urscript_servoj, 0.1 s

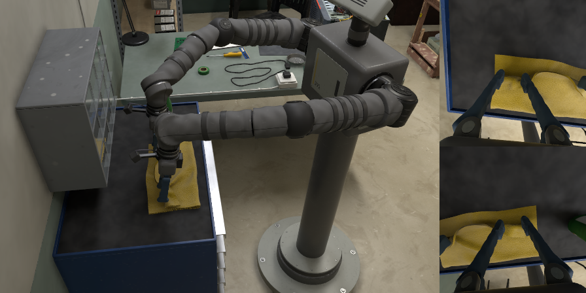R joints 105 6 -121 49 -91 90 -154, 706 -88 147, 10 -3 -99, -27 -96 0, 40. L joints 104 7 -123 43 -85 84 -10, 745 114 151, 17 -4 -98, -26 -96 0, 40. Camera 913 977 1116, -28 -69 -67, -92 38 0
servoj([1.8295, 0.1054, -2.1063, 0.8559, -1.5835, 1.5721, -2.6917]) # right
rq_move(172) # right
servoj([1.8108, 0.1251, -2.1399, 0.7427, -1.4765, 1.4676, -0.1795]) # left
rq_move(172) # left

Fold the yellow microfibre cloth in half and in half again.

servoj([1.8106, 0.1249, -2.1398, 0.7419, -1.4763, 1.4681, -0.1804]) # left
